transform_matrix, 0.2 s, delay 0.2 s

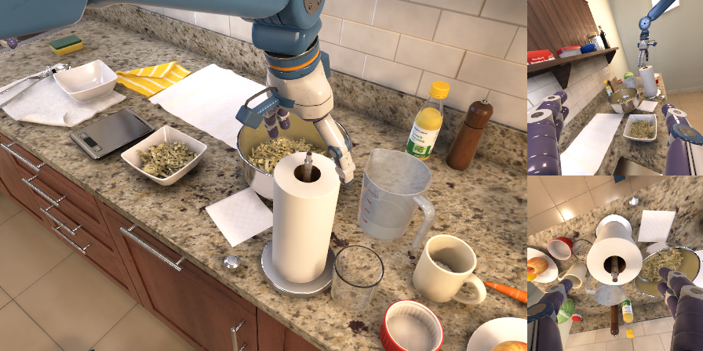R 570 -370 285, 25 -7 -97, 28 96 0, 119, tips 0 -69 145, 12 68 147, -12 68 147. L 543 254 344, 40 -92 -6, -85 -34 -40, 126, tips 0 75 145, 12 -74 147, -12 -74 147. Camera 197 -564 633, 58 43 -69, 59 -81 -1
right matrix: -0.928 0.277 0.248 0.570 0.267 0.961 -0.072 -0.370 -0.258 0.000 -0.966 0.285; gripper: 0.119; thumb: 0.000 -0.069 0.145; index: 0.012 0.068 0.147; middle: -0.012 0.068 0.147
left matrix: -0.343 -0.852 0.397 0.543 -0.210 -0.342 -0.916 0.254 0.916 -0.397 -0.062 0.344; gripper: 0.126; thumb: 0.000 0.075 0.145; index: 0.012 -0.074 0.147; middle: -0.012 -0.074 0.147

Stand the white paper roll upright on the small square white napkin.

right matrix: -0.928 0.277 0.248 0.570 0.267 0.961 -0.072 -0.370 -0.258 0.000 -0.966 0.232; gripper: 0.120; middle: -0.012 0.068 0.146
left matrix: -0.341 -0.852 0.398 0.544 -0.211 -0.343 -0.915 0.254 0.916 -0.396 -0.063 0.343
